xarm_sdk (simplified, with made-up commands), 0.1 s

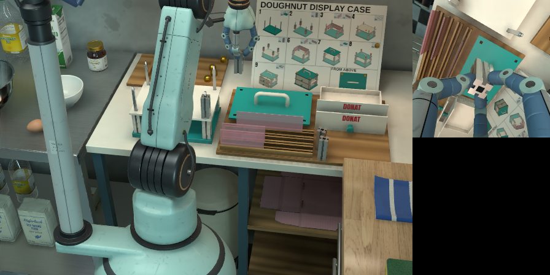R 513 -100 252, 1 1 -100, 100 -5 1, 19, tips 0 -14 144, 16 9 145, -17 9 146. Base. Camera -945 -283 1088, 77 15 -61, 17 -99 -3
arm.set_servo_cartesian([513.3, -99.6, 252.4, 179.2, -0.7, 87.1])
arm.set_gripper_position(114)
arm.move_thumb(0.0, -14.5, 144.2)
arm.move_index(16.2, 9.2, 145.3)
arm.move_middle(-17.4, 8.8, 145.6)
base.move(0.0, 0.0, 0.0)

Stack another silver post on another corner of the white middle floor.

arm.set_servo_cartesian([532.2, -63.1, 256.3, 178.9, -0.8, 86.7])
arm.set_gripper_position(26)
arm.move_thumb(0.0, -7.4, 141.0)
arm.move_index(-10.6, 2.9, 130.3)
arm.move_middle(8.7, 1.8, 130.6)
